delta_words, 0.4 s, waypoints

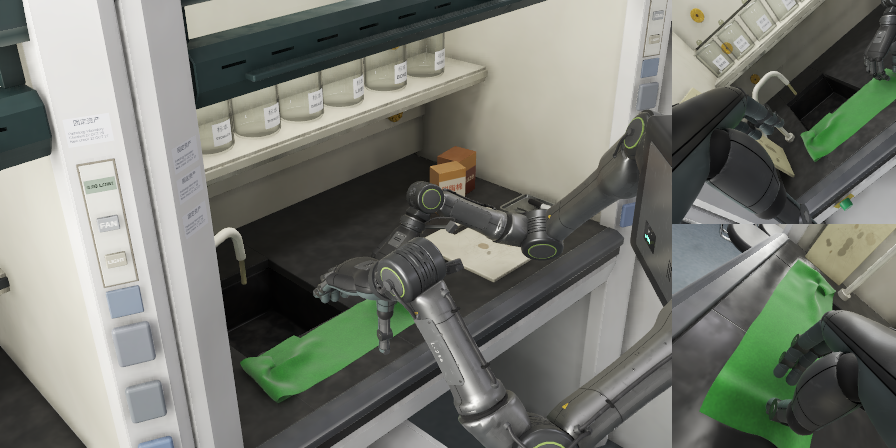R 99 1071 1611, -1 100 -1, -74 -2 -67, 26, tips 18 34 148, 25 78 149, 5 78 149, -15 78 145, -33 81 130. L 7 773 1095, -14 97 20, 50 25 -83, 114, tips 18 13 147, 25 -124 148, 5 -125 149, -15 -125 145, -33 -123 122. Camera 1117, -2 47 88, 100 5 0

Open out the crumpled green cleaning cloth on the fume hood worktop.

R left 5 down 18 near 6 tipaway 0 open 21t500487500i500512500m500512500r500512500l500512500 L right 0i500500500
